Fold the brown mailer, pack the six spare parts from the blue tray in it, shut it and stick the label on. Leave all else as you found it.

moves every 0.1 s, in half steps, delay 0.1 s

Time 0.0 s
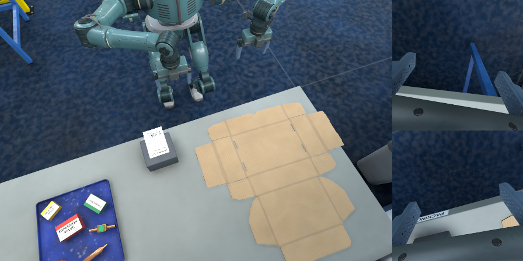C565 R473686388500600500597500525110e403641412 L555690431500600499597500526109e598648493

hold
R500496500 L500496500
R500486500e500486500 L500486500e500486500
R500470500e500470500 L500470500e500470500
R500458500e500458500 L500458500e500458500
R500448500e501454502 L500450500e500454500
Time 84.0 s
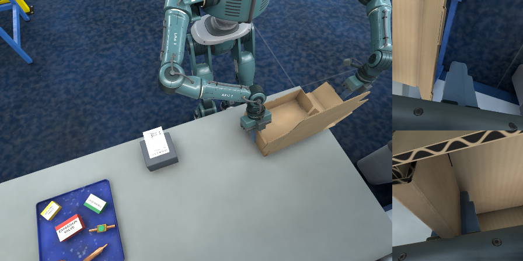C565 R557715339517590459592500539009e475648367 L653708384489599490591514538000e667640463

hold
hold
L500498500
L499498503
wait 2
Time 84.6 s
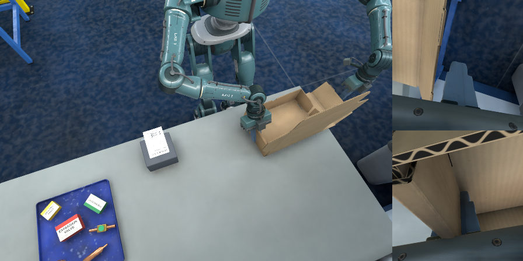C565 R557715339517590459592500539009e475648367 L653708384489599490591514538000e667640464

hold
L479512492483498533500
L460518486470498562512
L463506484467494561500
L469488483472494543532
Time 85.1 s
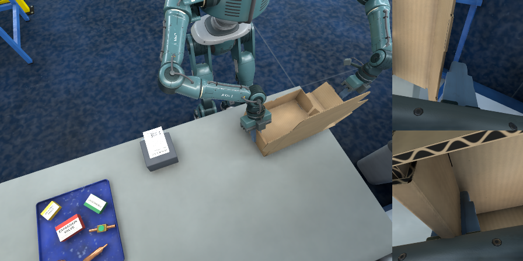C565 R557715339517590459592500539009e475648367 L648710383468593480586537536000e667643468

L472484484475494533500
L472488486478494528538
L470486486483494520500
L463480484487494513537
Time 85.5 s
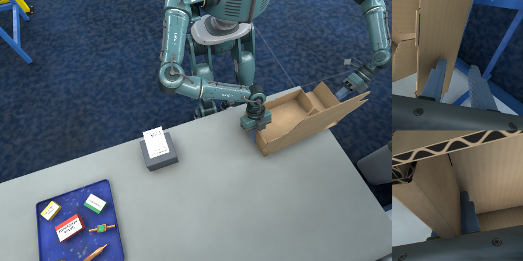C565 R557715339517590459592500539009e475648367 L642707380447576462570565530034e667646473

L453476479492496507500
L446478475
L436478470
L431482470e497496465
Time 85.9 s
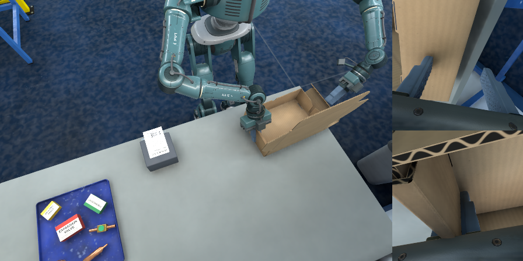C565 R557715338517590459592500539009e475648367 L632702375443570456565571528071e667647472

L433482469501500497500e497494465
L438484470501498491500
L446488469500492481500
L454494469501490470496
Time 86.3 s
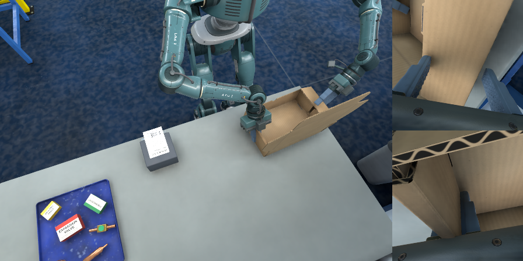C565 R557715338517590459592500539009e475648367 L619699370445571456567569528071e666646466

L467504475504490459500
L483512480507492451495
L496518487508494447500
L503520489509494443496
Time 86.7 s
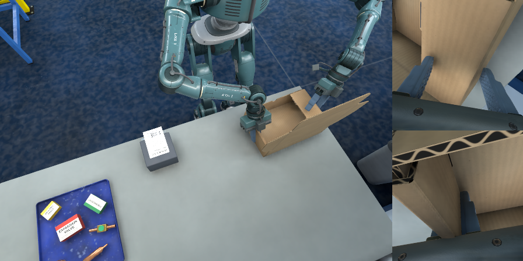C565 R556715338516590459593500538009e475648367 L612699365474586456583543535064e663642452

R502506499 L507524489510496440500
L510524491511498442495
L515526495509498443500e461494431
L518528498508500447488
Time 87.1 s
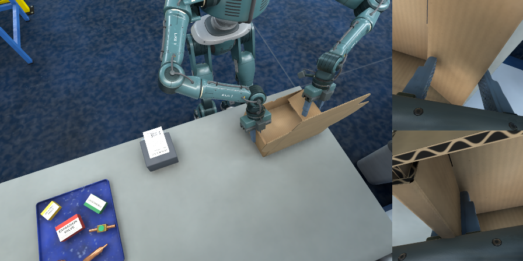C565 R556715338516590459593500538009e475648367 L613703363513591461592504539055e656641437

L519532500506500467500
L516532503503500489490
L514526506502500499490
L513516508501500502490
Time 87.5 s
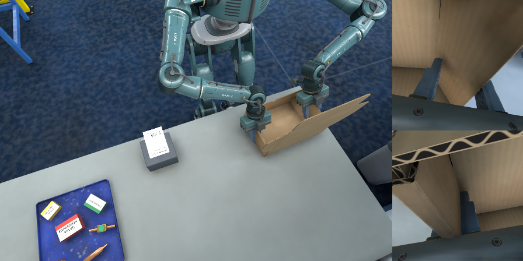C565 R556715338516590459593501538009e475648367 L617708363531588463591484538037e653642434

L516508510500498500470
L518504509502498499500
L514502506
L509502503
